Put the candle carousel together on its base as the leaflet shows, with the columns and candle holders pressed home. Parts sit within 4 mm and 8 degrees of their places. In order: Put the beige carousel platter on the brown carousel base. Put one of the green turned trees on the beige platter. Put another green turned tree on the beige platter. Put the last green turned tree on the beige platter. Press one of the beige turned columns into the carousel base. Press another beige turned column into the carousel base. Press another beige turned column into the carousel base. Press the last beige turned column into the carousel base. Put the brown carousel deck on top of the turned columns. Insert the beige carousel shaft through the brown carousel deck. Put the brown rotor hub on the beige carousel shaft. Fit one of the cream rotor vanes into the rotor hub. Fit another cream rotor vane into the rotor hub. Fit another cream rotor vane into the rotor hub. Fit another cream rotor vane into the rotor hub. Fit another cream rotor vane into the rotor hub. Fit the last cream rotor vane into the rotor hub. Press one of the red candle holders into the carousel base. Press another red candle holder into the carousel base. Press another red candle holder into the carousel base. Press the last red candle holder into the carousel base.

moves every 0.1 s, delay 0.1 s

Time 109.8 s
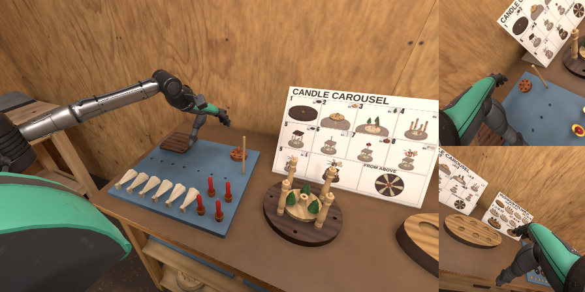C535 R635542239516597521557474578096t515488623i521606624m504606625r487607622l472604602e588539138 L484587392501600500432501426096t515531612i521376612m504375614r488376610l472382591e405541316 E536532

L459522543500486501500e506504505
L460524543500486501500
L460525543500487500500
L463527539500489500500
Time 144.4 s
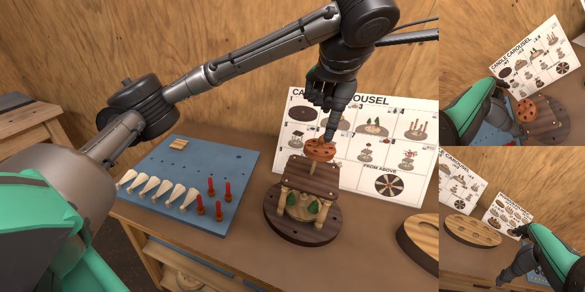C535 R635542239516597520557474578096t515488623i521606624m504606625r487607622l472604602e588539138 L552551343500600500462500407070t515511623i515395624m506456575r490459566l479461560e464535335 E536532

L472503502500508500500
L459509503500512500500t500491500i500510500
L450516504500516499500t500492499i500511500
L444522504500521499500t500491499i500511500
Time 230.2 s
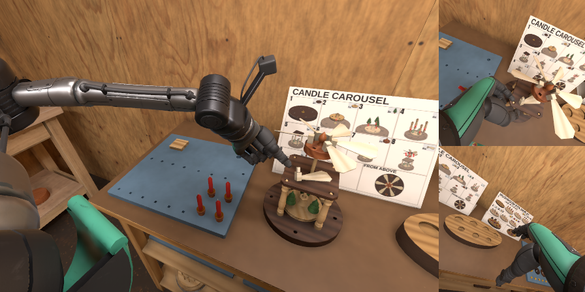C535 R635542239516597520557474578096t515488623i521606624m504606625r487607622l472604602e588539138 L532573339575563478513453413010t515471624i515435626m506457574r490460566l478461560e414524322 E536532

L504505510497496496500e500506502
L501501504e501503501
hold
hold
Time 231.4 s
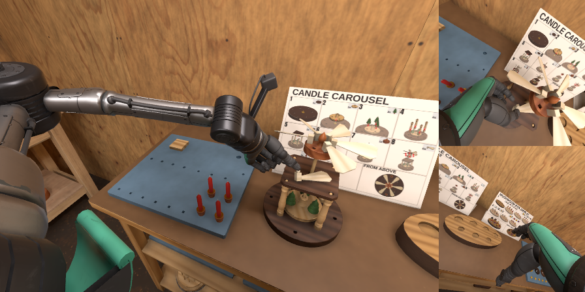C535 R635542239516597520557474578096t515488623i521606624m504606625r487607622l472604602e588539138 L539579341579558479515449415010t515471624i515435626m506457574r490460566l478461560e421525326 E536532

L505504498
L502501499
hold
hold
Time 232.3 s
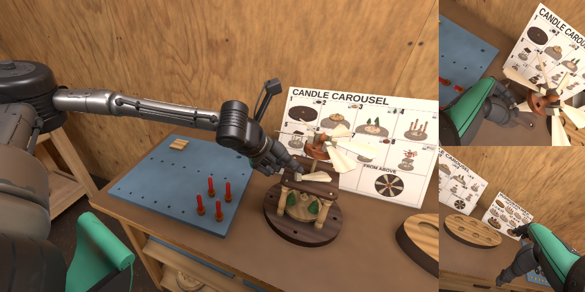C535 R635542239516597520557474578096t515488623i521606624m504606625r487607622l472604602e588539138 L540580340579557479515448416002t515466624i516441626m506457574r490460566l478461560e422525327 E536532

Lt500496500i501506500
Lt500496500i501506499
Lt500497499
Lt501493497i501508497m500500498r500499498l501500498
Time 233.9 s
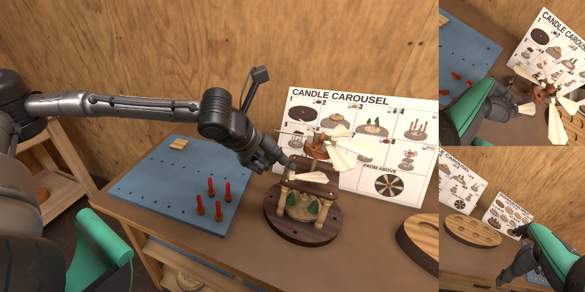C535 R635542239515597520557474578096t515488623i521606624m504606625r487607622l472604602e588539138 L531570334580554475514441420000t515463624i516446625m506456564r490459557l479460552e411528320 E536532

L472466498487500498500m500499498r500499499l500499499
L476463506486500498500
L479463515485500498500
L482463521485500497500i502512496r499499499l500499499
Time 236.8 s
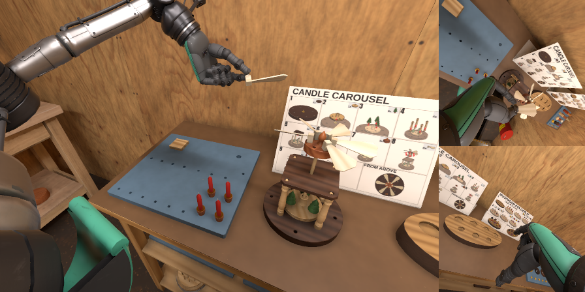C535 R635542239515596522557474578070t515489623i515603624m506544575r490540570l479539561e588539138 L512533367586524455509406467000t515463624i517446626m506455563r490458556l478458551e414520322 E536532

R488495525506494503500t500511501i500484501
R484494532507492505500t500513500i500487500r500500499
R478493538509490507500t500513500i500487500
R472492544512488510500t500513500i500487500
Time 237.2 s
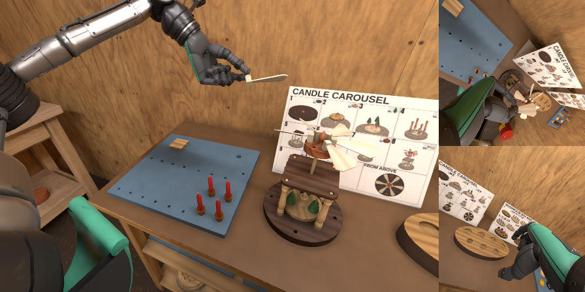C535 R627539253505594533550469581044t515504624i515583625m506544574r490541566l479539560e594537143 L512533367586524455509406467000t515463624i517446626m506455563r490458556l478458551e414520322 E536532

R468492547513487512500t500513500i500488500 Lt503489497m500499500r500499500
R465493547513487514500t500511500i500489500
R462494546512488517500t500510500i500496500
R460494544512489519500t500509500i500496500
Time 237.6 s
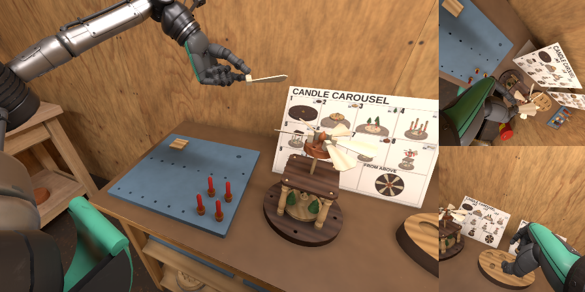C535 R611536274478585547541464584023t515518624i516570625m506544574r490540566l479539560e602534152 L512533367586524455509406467000t516463624i517446626m506455562r490457556l478458551e414520322 E536532

R459494542511489521500t500499500
R457495541511489524500t500504499i500491499m500500499r500500498l500500499
R457495540510491527500t500503500i500498500m500499500r500500499l500500499
R459494538509492529500i500498499m500499500e516499531
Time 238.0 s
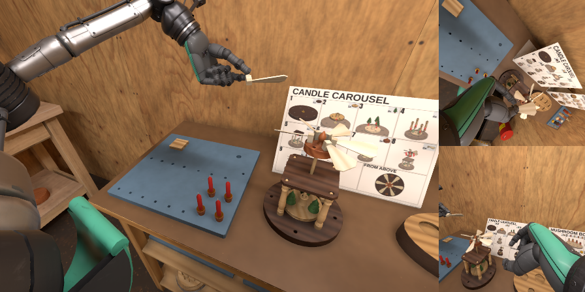C535 R591533293444564553540465585016t515523624i516565625m506544574r490540565l479539559e610533165 L512533367586524455509406467000t516463624i517446626m506455563r490457556l478458551e414520322 E536532

R461494536508494530500t501510498i501493498m500500498r500500498l500500498e514499532
R464493533507496531500t500501500i499502500m500501500r500500501l500500501e512502532
R468493531505497531500t500504499i500498500r500500501l500500501
R472493530504498532500t499497501i499506501m500500502
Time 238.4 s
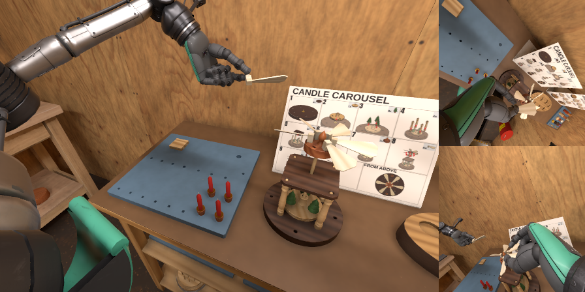C535 R574528307418527551546477586011t516528624i516565624m506544573r490540566l479539559e615534179 L512532367586524455509406467000t516463624i517446626m506455563r490457556l478458551e414520321 E536532

R475491529503499532500i499503501
R478491528502500532500
R480490527501501532500
R482490527500502532500
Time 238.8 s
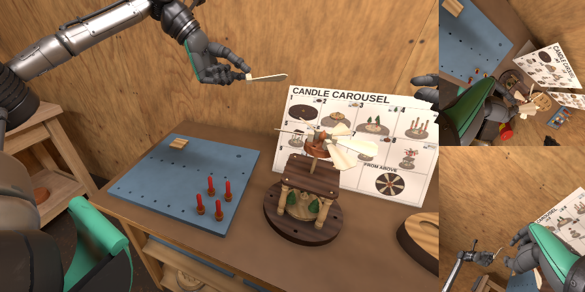C535 R564522320415484551552498586014t515526624i515568625m506543575r490540566l478539559e617544195 L512532367586524455509406467000t516463624i517446626m506455563r490457556l478458551e414520321 E536532

R482490527498503532500
R482491527497503532500
R482492526496503531500
R481493526494504531500
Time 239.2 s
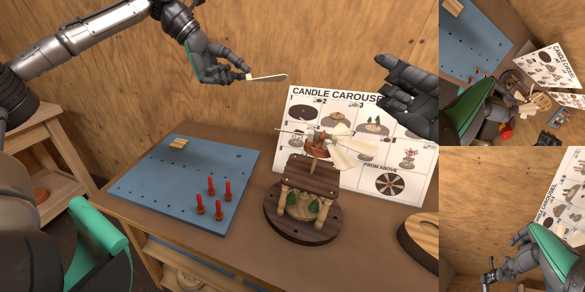C535 R557517332433449555549526583014t515526624i515568625m506543575r490540566l478539559e614550213 L512532367586524455509406467000t516463624i517446626m506455563r490457556l478458551e414520321 E536532

R477494525492504530500
R473497524490504529500
R468503521487505528500
R462510518484505527500
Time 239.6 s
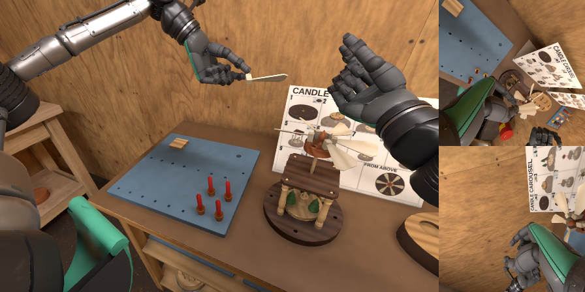C535 R547516343464435567535557574014t515526624i515568625m506543575r490540566l478539559e607552232 L512532367586524455509406467000t516463624i517446626m506455563r490457556l478458551e414520321 E536532

R456518513481504525500
R452526507478504522500 Lt501489496
R452531500478504519500
R456533494478504515500
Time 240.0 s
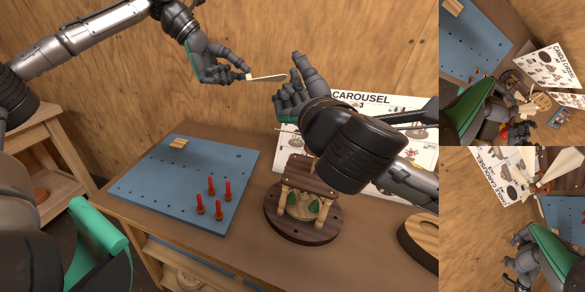C535 R528527347489451586514585550014t515526624i515568625m506543575r490540566l478539559e592554249 L512532367586524455509406467000t516463624i517446626m506455563r490457556l478458551e414520321 E536532

R463530492481503511500
R471524491485502507500
R482514498490501504500
R492502512495500502500
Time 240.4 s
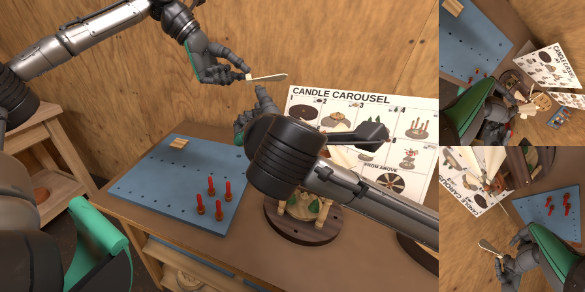C535 R515539345497471596505595529014t515526624i515568625m506543575r490540566l478539559e582556257 L512532367586524455509406467000t516463624i517446626m506455563r490457556l478458551e414520321 E536532

R498495521
R500494522
R500495515e497489504
R500497506
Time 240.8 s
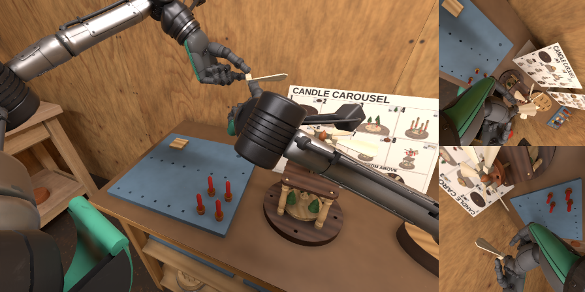C535 R515537353497472596504596528014t515526624i515568625m506543575r490540566l478539559e578553260 L512532367586524455509406467000t516463624i517446626m506455563r490457556l478458551e414520321 E536532

hold
hold
hold
R501498502503500501500
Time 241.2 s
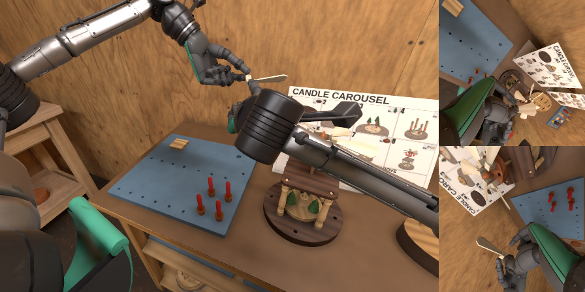C535 R515537354497472596504596528014t515526624i515568625m506543575r490540566l478539559e579552260 L512533367586524455509406467000t516463624i517446626m506455563r490457556l478458551e414520322 E536532

R501497503506499501500
R500498505e502498499
R500497507502500500500e500491502
R499496509e499488503
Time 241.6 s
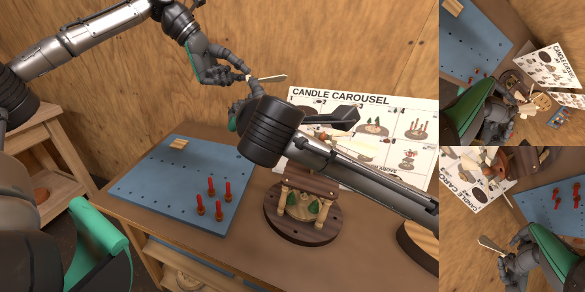C535 R515536356496466594503594534014t515526624i515568625m506543575r490540566l478539559e579551260 L512533367586524455509406467000t516463624i517446626m506455563r490457556l478458551e414521322 E536532

R499497509e499488503
R499496509e499488503
R500497508e499489503
R500498504
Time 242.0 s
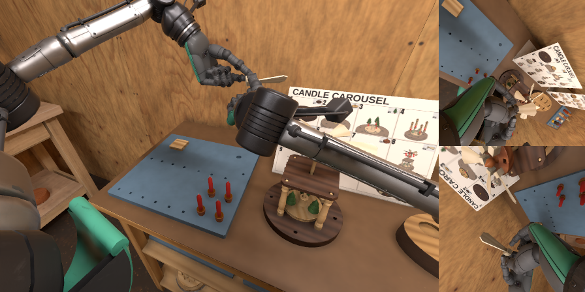C535 R515534360497466594503594534014t515526624i515568625m506543575r490540566l478539559e578546261 L512533367586524455509406467000t516463624i517446626m506455563r490457556l478458551e414521321 E536532

hold
R500499500
hold
Rt500503500i500497500
R500499500t500508500i501491500e501495500
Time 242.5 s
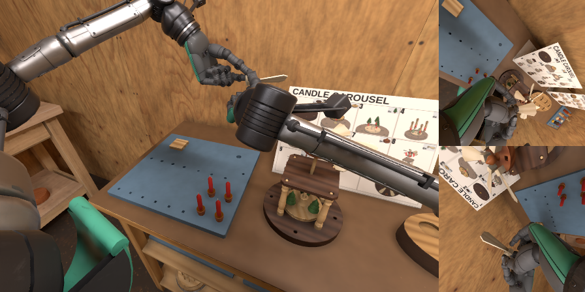C535 R515534360497466594503594534014t515527624i515567626m506543575r490540566l478539559e578546261 L512533367586524455509406467000t516463624i517446626m506455563r490457556l478458551e414520321 E536532

R499499501t500502500i500497500e501491501
Rt501507499i501493498m500500498r500500499l501500499e502492500
R500500500t500502500i500496500m500500499r500499500l501500500e502492500
Rt500503500m499500500r500499500e502490500
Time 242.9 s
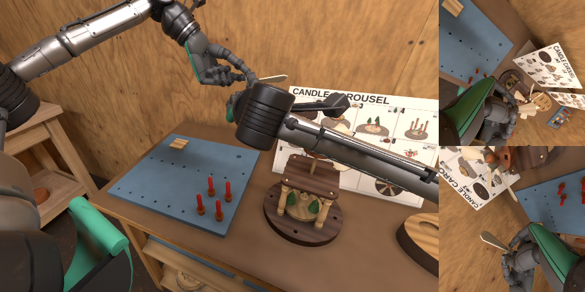C535 R515534361497466594503594534003t515533624i516559625m506543573r490540566l479539559e579542261 L512533367586524455509406467000t516463624i517446626m506455563r490457556l478458551e414520321 E536532

Rt500502501i500498501m500500501r500500501l500500501e503490499
Rt500504500
Rt500503499i501495498r500501499e501491500
Rt501508497i502490496m500500497r500500497l500500498
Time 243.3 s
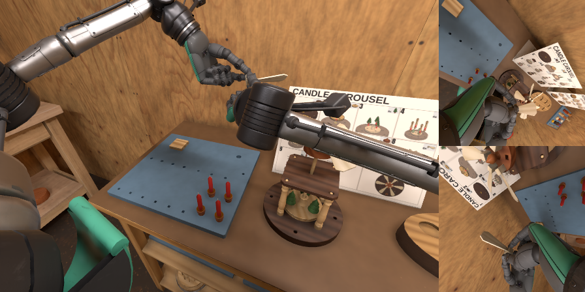C535 R515534361496466594503594534002t515534625i516558626m506543574r490540566l479539560e580538261 L512533367586524455509406467000t516463624i517446626m506455563r490457556l478458551e414520322 E536532

R500499500t501510496i502487495l501500497
Rt501512496m500500497r500500497
Rm500500497r500500497l501501497
Rm500500497r500500497
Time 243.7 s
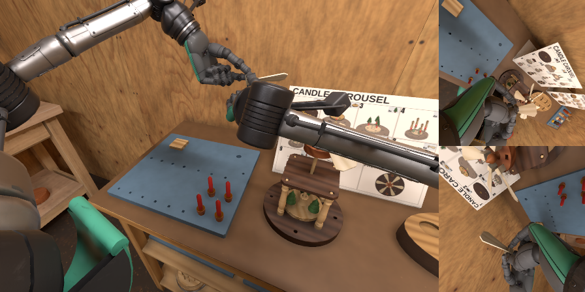C535 R515534361496466594503594534001t515535624i516557625m506544571r490540563l479539557e580537261 L512532367586524455509406467000t516463624i517446626m506455563r490457556l478458551e414520321 E536532

Ri502488496m500500497r500500497l500500498
Rm500500497r500500497l500500498 Lt500495499i501506498
Lt500499500i500499500
Rt501512496m500500497r500501497l500501498 Lt500501500
Lt500501500i500498500
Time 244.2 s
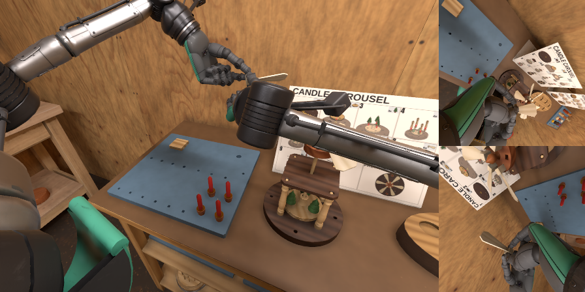C535 R514534361496466594503594534001t515535624i516557625m506544567r490540559l479540554e580537261 L512532367586524455509406467000t515464624i517445626m506455563r490457556l478458551e414520321 E536532

Rm500500497l500501498 Lt500502500i500498500
Lt500503500i499497500
Rm500501498r499501499 Lt500508500i498491500m500502503r500502504l501501503
Lm500501503r500501504l500501503
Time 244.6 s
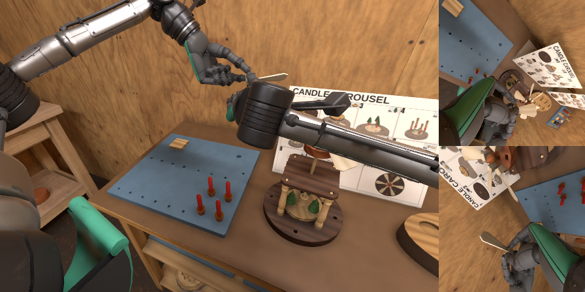C535 R514534361496466594503594534001t515535624i516557625m507544564r490541557l478541552e580537261 L512532367586524455509406467003t515467624i516442626m506455563r490457556l478458551e414520321 E536532

Lt500504500m500500506r500502507l501502506
Rm500500499r500502499l500501499 Lt500500499m500500504l500501503
Lt500499500m500502505r500500504
Lt500499500m500502504r500500502l500500502
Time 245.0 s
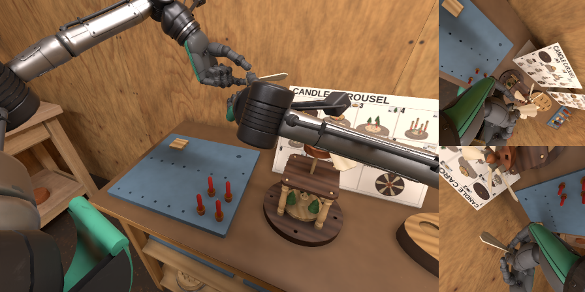C535 R514534361496466594503594534001t515535624i516557625m507545563r490542556l478542551e580537261 L512532367586524455509406467011t515471624i515435626m506456568r490459563l478460556e414520321 E536532

Li500501499m500500505r500500502
hold
L497498501m500499502r500500502l501500501
L492497504m500500501r500501501l501500501
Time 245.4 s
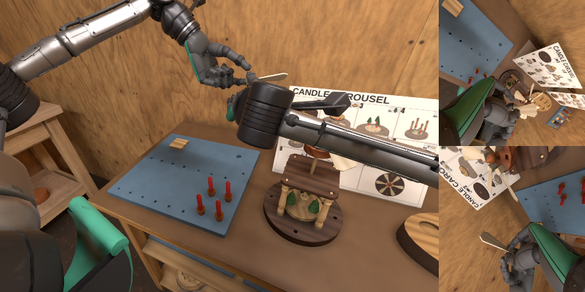C535 R514534361496466594503594534001t515535624i516557625m507545563r490543556l478542551e580537261 L512532367586524455509406467010t515471624i515435625m506457573r490459565l478460558e414520321 E536532

L487496507
L483496508l500501501
L482495509
L482495509
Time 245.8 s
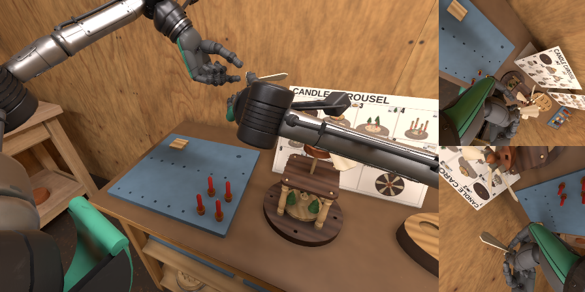C535 R514534361496466594503594534001t515535624i516557625m507545563r490543556l478542551e580537261 L506531370586524455509406467010t515471624i515435625m507457574r490460566l479461559e413521321 E536532

L482494506504503501500
L482494500510508502500
L481494495518513503500
L479496493524518505500
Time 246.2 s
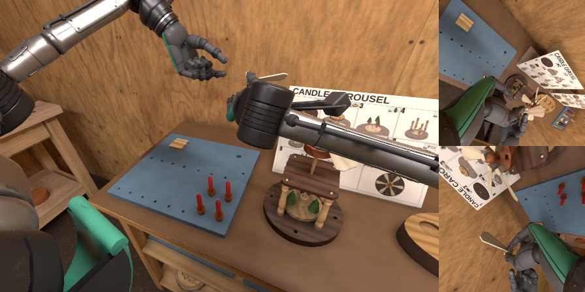C535 R514534361496466594503594534001t515535624i516557625m507545563r490543556l478542551e580537261 L498529372582531451507410456010t515471624i515435625m507457574r490460566l478461559e411522319 E536532

L479498493527521505500
L480501493529522505500
L483503493530522505500
L484504493530521506500
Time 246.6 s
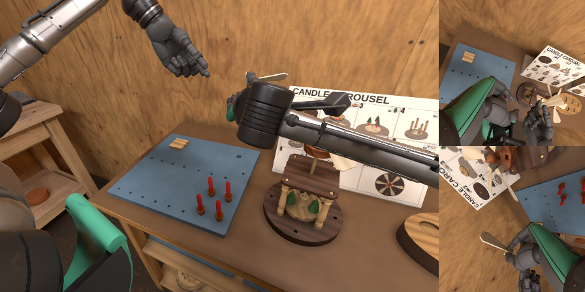C535 R514534361496466594503594534001t515535624i516557625m507545563r490543556l478542551e580537261 L488529369562558447493436423010t515471624i515435625m507457574r490460566l478461559e406525316 E536532

L485506493529521506500
L485508493529522506500
L485508493529522505500
L485509492529522505500
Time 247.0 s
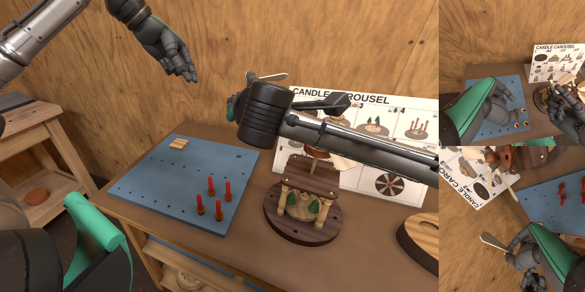C535 R514534361496466594503594534001t515535624i516557625m507545563r490543556l478542551e580537261 L480533366540583462469473409010t515471624i515435625m507457574r490460566l478461559e400532310 E536532

L484509491529522505500
L483510491529522506500e486528479
L482510490528521505500e488532478
L481510490525520505500
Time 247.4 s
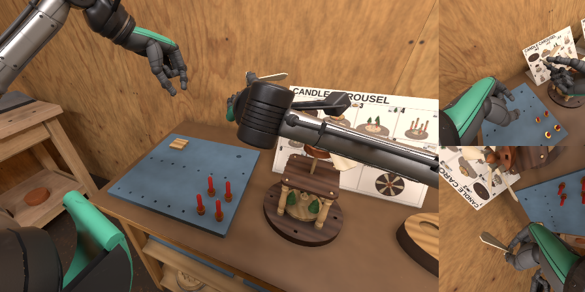C535 R514533361496466594503594534001t515535624i516557625m507545563r490543556l478542551e580537261 L473538364525597492440508420010t515471624i515435625m507457574r490460566l478461559e393544301 E536532

L481509492521516504500
L484507493515511503500
L489504495509507502500
hold
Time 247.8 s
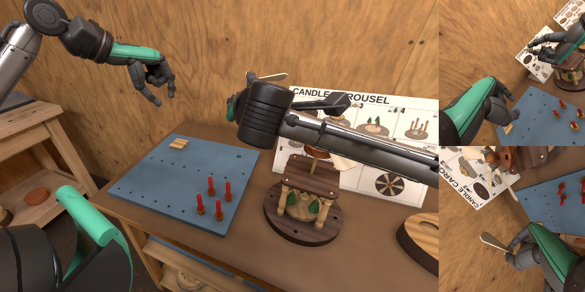C535 R515534361496466594503594534001t515535624i516557625m507545563r490543556l478542551e580537261 L465542361520597515424525439010t515471624i515435625m507457574r490460566l478461559e391553293 E536532

hold
hold
hold
R497498501500498504500
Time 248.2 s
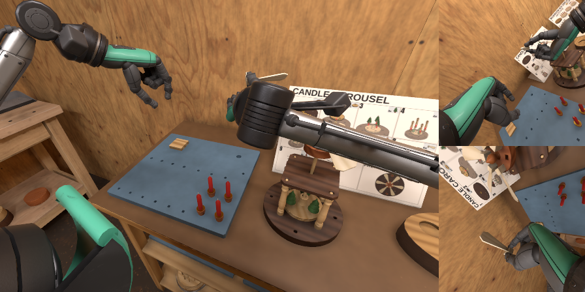C535 R515534361497466594503594534001t515535624i516557625m507545563r490543556l478542551e580537261 L465542361520597516423526441010t515471624i515435625m507457574r490460566l478461559e391553293 E536532

R494496503500496509500
R496494505498496514500
R500492506497497518500t502512496i502489496
R505490506496499523500
